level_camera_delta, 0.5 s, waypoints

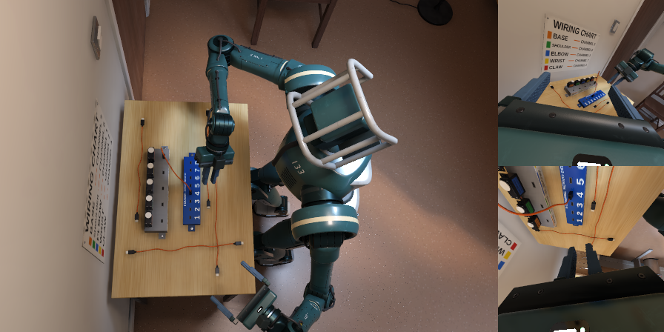R 47 1318 449, -12 84 -53, 92 29 27, 19. L 108 1201 121, -74 12 66, 65 -10 75, 110. Base. Camera 1505, 12 93 35, 99 -13 0

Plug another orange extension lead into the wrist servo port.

R506614481475521460515 L500500500 B500500500
